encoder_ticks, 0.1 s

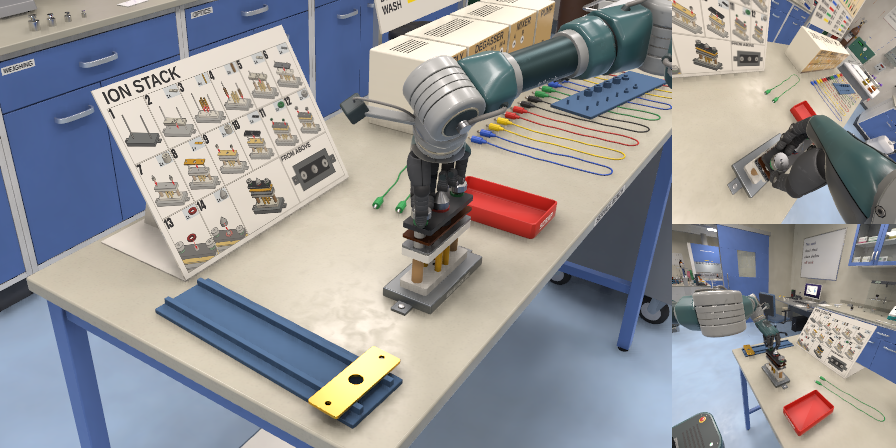R joints 116 67 -118 123 -114 102 -55, 456 -326 143, 1 2 -100, 30 -95 -1, 31, tips 14 24 125, 24 70 125, 6 69 125, -10 39 63, -21 39 58. Torso joints 678. Base. Camera 167 528 636, 38 -78 -50, -90 -44 0
3364,2809,711,3445,750,3213,1420,31,14,24,125,24,70,125,6,69,125,-10,39,63,-21,39,58,678,0,0,2048

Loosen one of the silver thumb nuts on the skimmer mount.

3350,2712,701,3322,927,3311,1721,31,14,23,125,24,70,125,6,69,125,-10,39,64,-21,39,59,679,0,0,2048
